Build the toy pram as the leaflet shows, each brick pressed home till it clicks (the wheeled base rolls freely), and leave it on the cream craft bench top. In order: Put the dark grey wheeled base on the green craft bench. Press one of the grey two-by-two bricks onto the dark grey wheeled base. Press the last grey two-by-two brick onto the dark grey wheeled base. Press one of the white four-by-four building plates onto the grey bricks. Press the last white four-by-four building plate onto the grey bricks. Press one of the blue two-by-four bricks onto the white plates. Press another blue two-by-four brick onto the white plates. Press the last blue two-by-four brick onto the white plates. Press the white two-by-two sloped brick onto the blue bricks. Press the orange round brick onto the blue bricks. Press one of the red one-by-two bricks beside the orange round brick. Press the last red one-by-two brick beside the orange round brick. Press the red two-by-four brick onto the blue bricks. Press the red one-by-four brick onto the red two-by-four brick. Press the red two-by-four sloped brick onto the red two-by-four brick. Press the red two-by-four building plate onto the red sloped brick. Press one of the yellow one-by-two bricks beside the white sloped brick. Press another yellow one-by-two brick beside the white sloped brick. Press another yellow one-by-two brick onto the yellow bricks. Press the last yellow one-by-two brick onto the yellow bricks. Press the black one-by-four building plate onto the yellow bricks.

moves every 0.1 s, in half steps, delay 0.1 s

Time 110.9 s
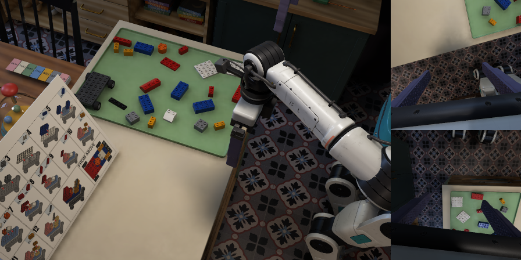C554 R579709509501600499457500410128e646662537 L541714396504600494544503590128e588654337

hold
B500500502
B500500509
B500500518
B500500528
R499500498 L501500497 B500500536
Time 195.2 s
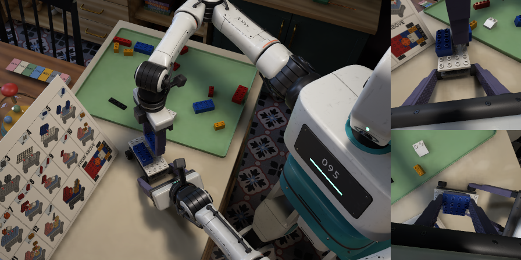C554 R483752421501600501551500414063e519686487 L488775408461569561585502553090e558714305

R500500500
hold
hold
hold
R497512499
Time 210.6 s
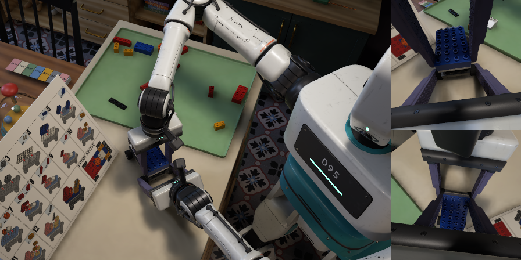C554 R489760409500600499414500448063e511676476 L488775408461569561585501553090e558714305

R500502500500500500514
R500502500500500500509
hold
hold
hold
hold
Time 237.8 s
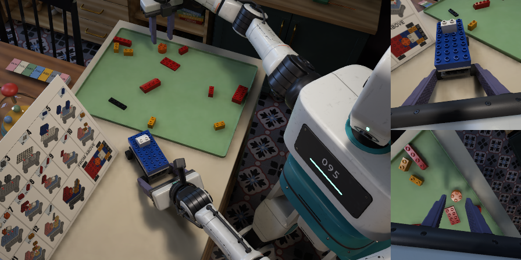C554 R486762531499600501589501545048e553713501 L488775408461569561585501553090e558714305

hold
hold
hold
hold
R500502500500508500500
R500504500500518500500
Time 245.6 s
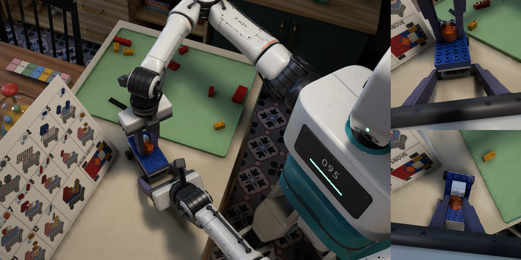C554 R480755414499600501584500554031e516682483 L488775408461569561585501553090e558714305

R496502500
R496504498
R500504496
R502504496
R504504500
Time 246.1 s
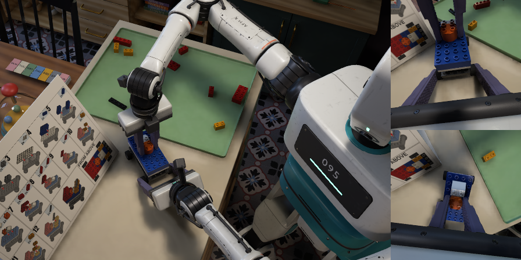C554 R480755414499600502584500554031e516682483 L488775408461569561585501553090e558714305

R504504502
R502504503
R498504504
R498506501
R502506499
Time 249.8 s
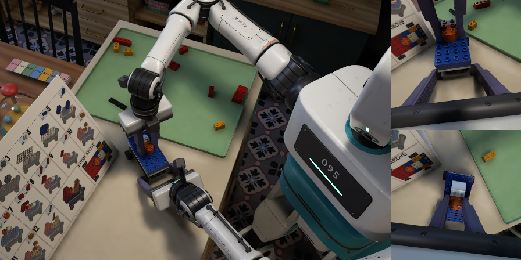C554 R480756414499600501584500554031e516682483 L488775408461569561585501553090e558714305

hold
hold
hold
R499506498
R500510500
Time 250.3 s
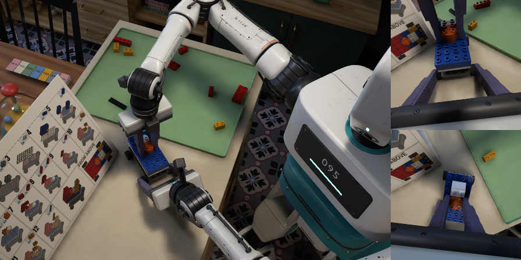C554 R480756414499600501584500554031e516682483 L488775408461569561585501553090e558714305

R498512501
R498514501
R498516501
R500518500
R500520500
R503522501
R501522502
hold
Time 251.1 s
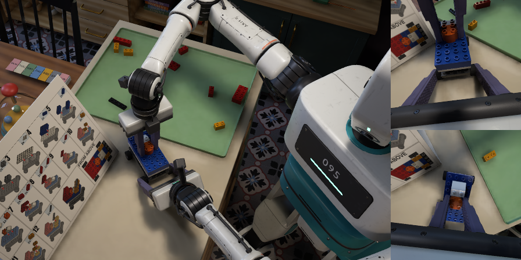C554 R481756414499600501584500554031e516682483 L488775408460569561585501553090e558714305

hold
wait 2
R501520502
R500512500
R500504500
R500502500
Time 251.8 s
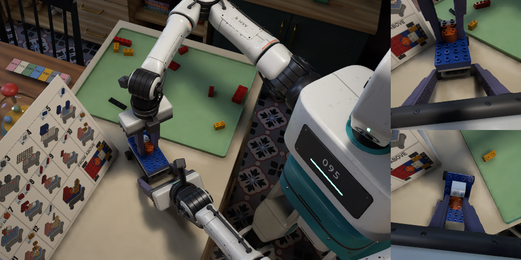C554 R481756414499600501584500554031e516682483 L488775408460569561585501553090e558714305

hold
hold
hold
hold
R500506500
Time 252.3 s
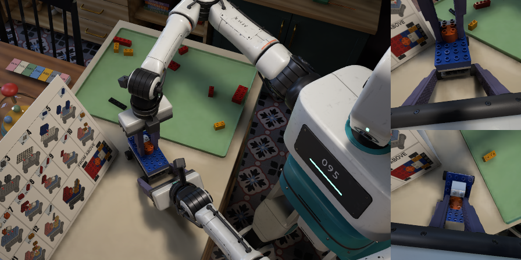C554 R481756414499600501584500554031e516682483 L488775408461569561585501553090e558714305

R500510500
R500514500
R501516502
R501518502
R502520499
R503520501
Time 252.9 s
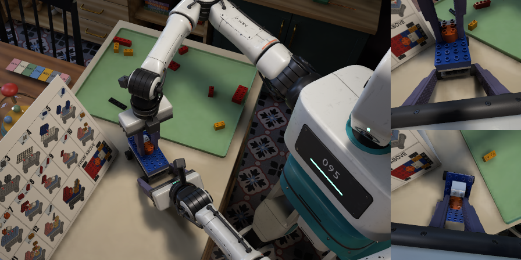C554 R481756414499600501584500554031e516682483 L488775408460569561585501553090e558714305

R504522502
hold
R501522502
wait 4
R501514502
R500506500
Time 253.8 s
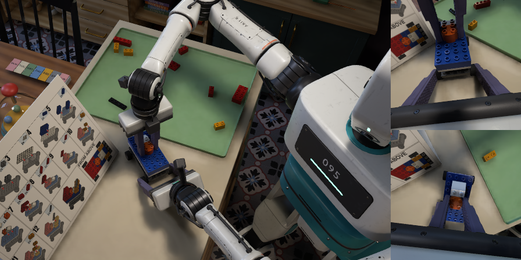C554 R481756414499600501584500554031e516682483 L488775408460569561584501554090e558714305

R500504500
hold
hold
hold
R500500500
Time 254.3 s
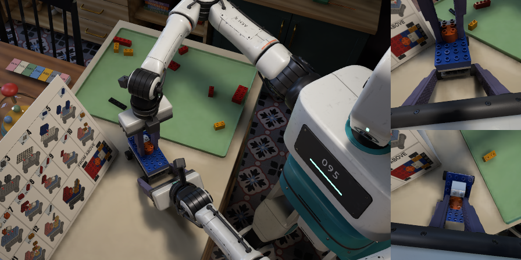C554 R481756414499600501584500554031e516682483 L488775408460569561585501553090e558714305

hold
hold
hold
R500500500
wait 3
R500500500500500500514
R500500500500500500505
hold
hold
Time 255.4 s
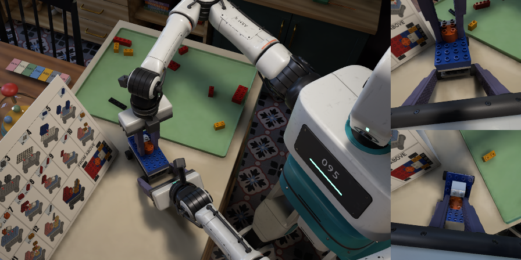C554 R481756414499600501584500554031e516682483 L488775408461569561585501553090e558714305

hold
hold
R500496500
R500476500
R499458498
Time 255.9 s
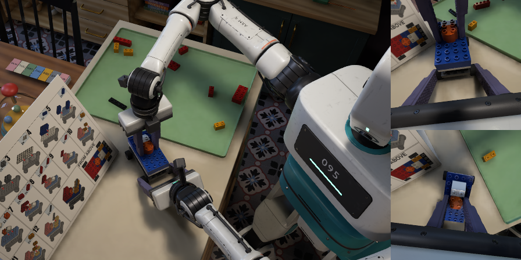C554 R480755414499600501584500554036e516682483 L488775408461569561585501553090e558714305

R501456497501502502500
R502466499503504501500
R502482499
R500494500500502500500
R500500500
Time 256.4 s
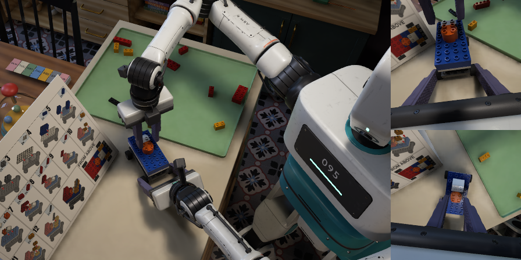C554 R481746414499600502585500552036e517679483 L488775408461569561585501553090e558714305

hold
hold
R500500500500500500464
hold
hold
hold
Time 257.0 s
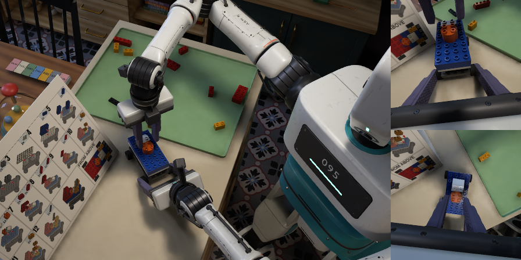C554 R481746414499600502585500552036e517679483 L488775408461569561585501553090e558714305

hold
hold
hold
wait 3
R500504500
R500512500
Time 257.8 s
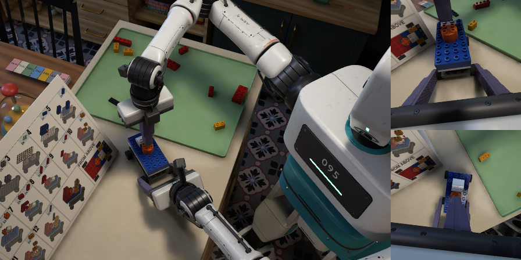C554 R481746414499600502585500552000e517679483 L488775408461569561585501553090e558714305

R501520502
R501520502
R500518500
R499516498
R499514498
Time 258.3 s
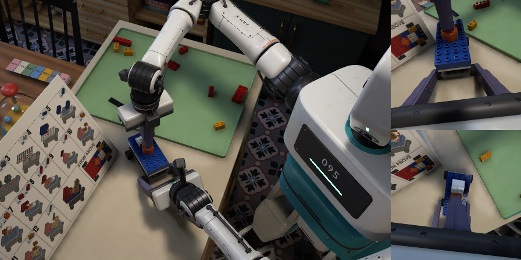C554 R481750414499600502585500552000e517680483 L488775408461569561585501553090e558714305

R500514500
R500514500
R500518500
R498520501
hold
hold
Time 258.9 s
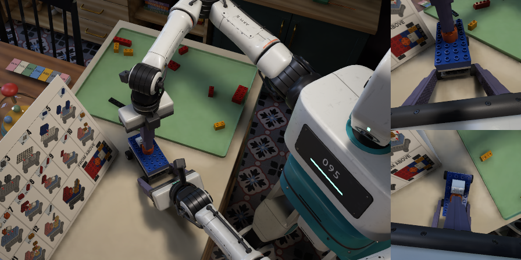C554 R481751414498600502585500552000e516680483 L488775408461569561585501553090e558714305

hold
hold
R500514500
R501508502
R501500502
R501492502
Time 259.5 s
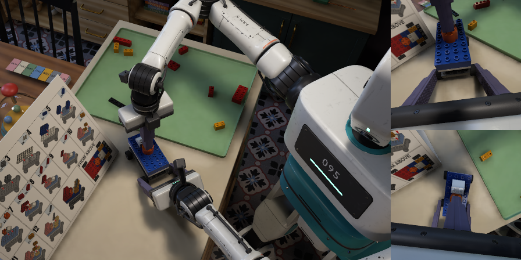C554 R481751414499600502585500552000e516680483 L488775408461569561585501553090e558714305

R500482500
R499478498
R499486498
R500496500
hold
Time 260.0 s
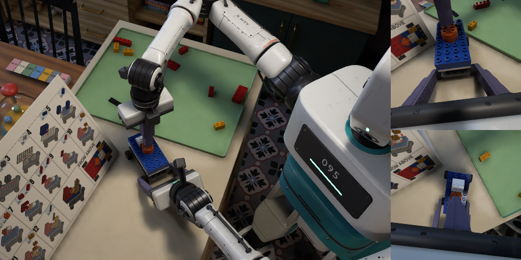C554 R481747414499600501585500552000e517679483 L488775408461569561585501553090e558714305

hold
R512504521500492500540
R527506542500484500540
R540508560500478500540
R548510572502474499540
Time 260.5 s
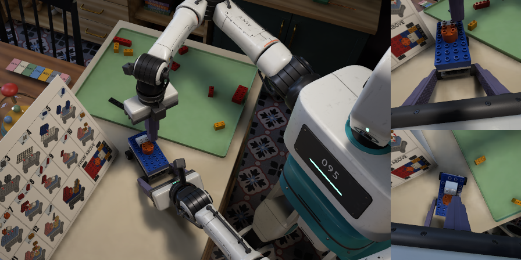C554 R485748420498600501581501559000e520685488 L488775408461569561585501553090e558714305

R552510579502472499540e573616540
R554510582502470499536e584606531
R553514585502470499500e593576526
R552514583502470499500e597554521
R552514583503470498500e600538519
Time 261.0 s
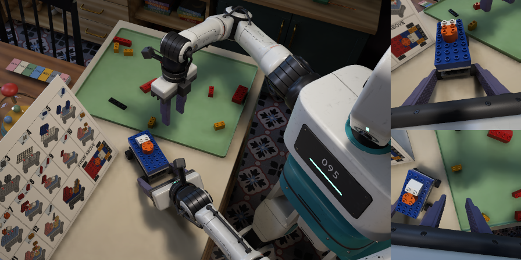C554 R498751439498600500564502577048e542713498 L488775408461569561585501553090e558714305

R552512583503470498500e602524514
R553512585503468498500e608516510
R554514586502470499500e612512500
R553514585502470499500e608508494
R552516583502470499500
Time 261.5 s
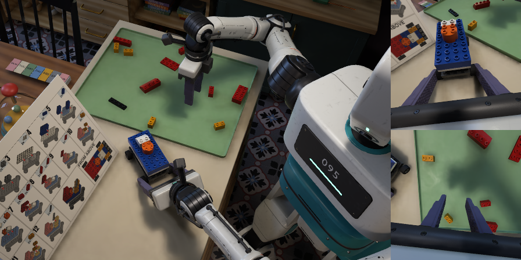C554 R514754462498600500540501592048e572721500 L488775408461569561585501553090e558714305

R551520581502470499500
R551524577502472499500
R538528556503480501500
R523530535503488501500
R511520514502494499500
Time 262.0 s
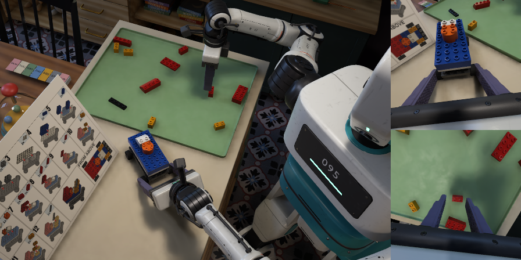C554 R528761483498600500515500599048e596724494 L488775408461569561585502553090e558714305

hold
R500500500
hold
hold
R500522500500498500500
R502544499
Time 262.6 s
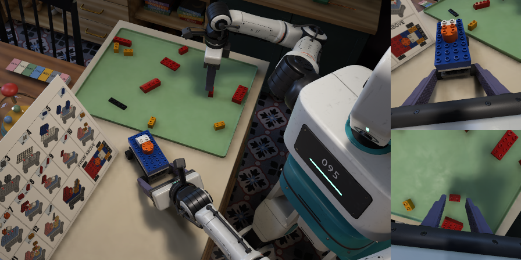C554 R529763484498600501513500599048e598724493 L488775408461569561585501553090e558714305

R501548497500498500500
R501540497
R501524497
hold
hold
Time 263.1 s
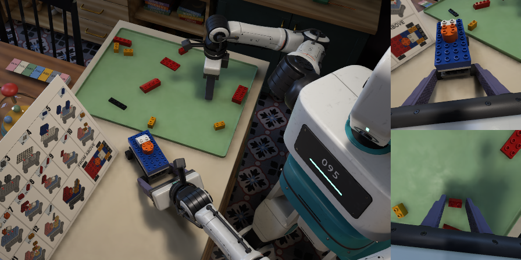C554 R529773483498600501512500599048e601726490 L488775408461569561585501553090e558714305

hold
R500500500500500500460
R500500500500500500460
R500500500500500500460
R500500500500500500460
R500500500500500500490
R500500500500500500490
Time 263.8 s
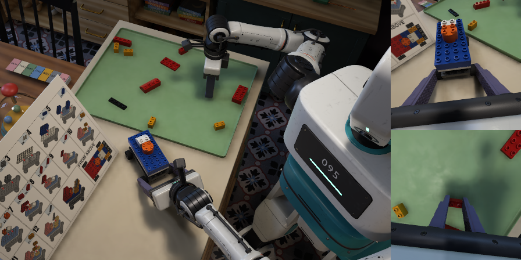C554 R529773483498600501512500599031e601726490 L488775408461569561585501553090e558714305

R500486500500500500490
R499460498
R491444482500496500500
R473440455500490500500
R457446432500484500500
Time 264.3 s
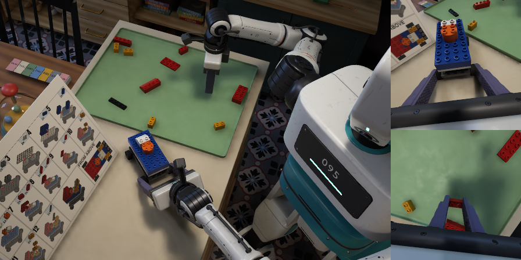C554 R528764481498600501510500600031e598725492 L488775408461569561585502553090e558714305

R448460421499480498500
R443474417499480498500
R443478413500480500500
R445480412498478501500
R444480415498478501500
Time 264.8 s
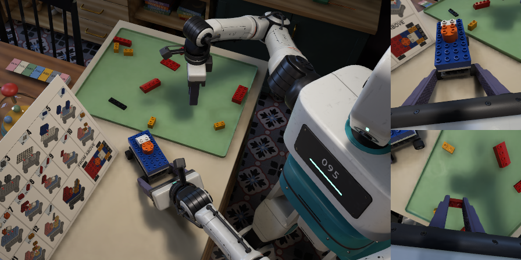C554 R514755459498600502491498600031e571719501 L488775408461569561585501553090e558714305

R443482417497478499500e389444497
R444482415497478499500e389444485
R443480413498480501500e391446474
R442478411497480502500e397436464
R443478413497478502500
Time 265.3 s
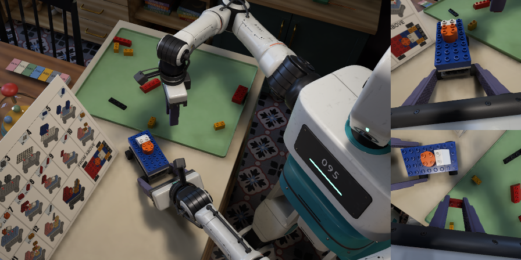C554 R499750436499600501471498596031e539705498 L488775408461569561585501553090e558714305

R443480413497478502500
R442482411498478501500e423414441
R440488412498478501500e431412432
R447498427497482502500e449428435
R460512449497486502500
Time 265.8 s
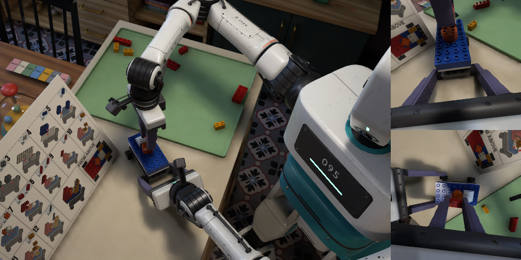C554 R484745413499600501452499588031e515682483 L488775408461569561585501553090e558714305

R475516470
R490510487
R498504497498498501500
hold
R498500501
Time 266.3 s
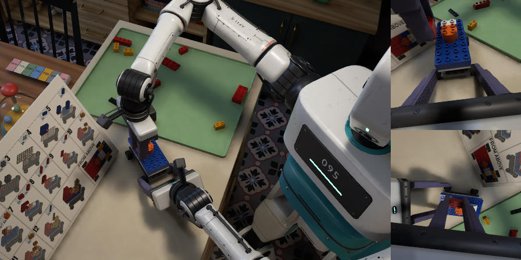C554 R480748408498600500448499585031e511676475 L488775408461569561585501553090e558714305

hold
R499506503
R500518504500502500500
R502524503e501498502
R501522502e502490499
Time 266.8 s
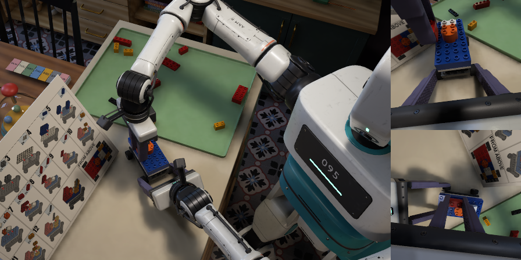C554 R480750408499600500448499586031e511676476 L488775408461569561585501553090e558714305

R500516500
R500512500
R500510500
R501506502
R502504503
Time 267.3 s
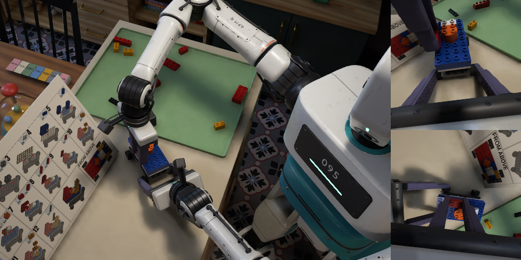C554 R480754408499600500448499586031e511675475 L488775408461569561585501553090e558714305

hold
hold
R499502503
R498504504
R497504499
R500504496
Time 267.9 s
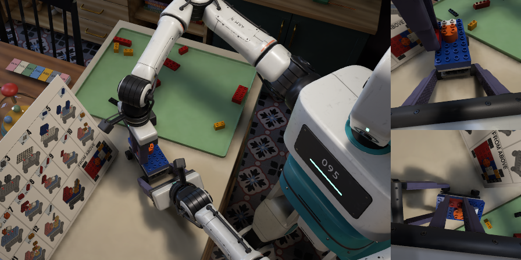C554 R480754409499600499448500586031e511676476 L488775408461569561585501553090e558714305

R503504493
R506504499
R505504504
hold
R499506505
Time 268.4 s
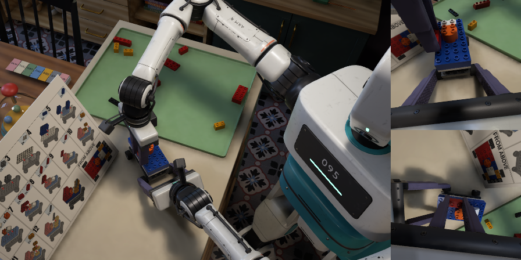C554 R480754408498600500448499586031e511675476 L488775408461569561585501553090e558714305

R498506504
hold
R500508500
R501510502
R501514502
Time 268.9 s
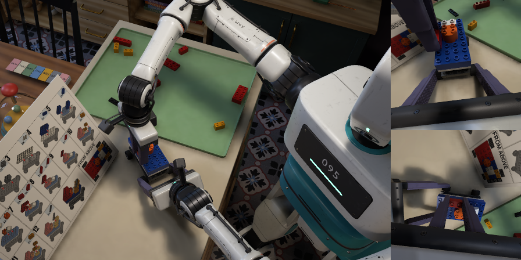C554 R480754409498600500448500586031e511675475 L488775408461569561585501553090e558714305

R501516502
hold
R499518503
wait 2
R501514502
R501510502
R501508502
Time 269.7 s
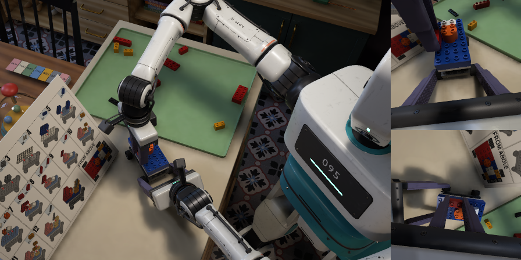C554 R480754408499600500448500586031e511675475 L488775408461569561585501553090e558714305

hold
hold
hold
R500504500
R500502500
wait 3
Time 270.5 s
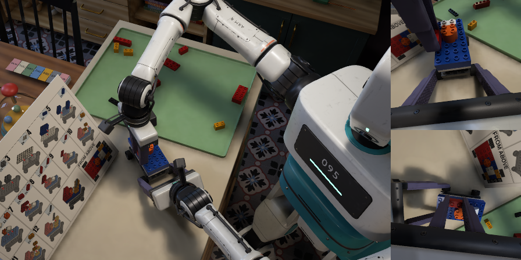C554 R480754408499600500448500586031e511675475 L488775408461569561585501553090e558714305

R499504503
hold
R500504500
R502506499
R503506498
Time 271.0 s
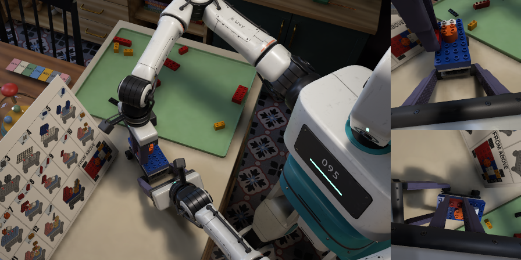C554 R480754409499600499448500586031e511675475 L488775408461569561585501553090e558714305

R505506501
hold
R503506505
R500506507
R499506505
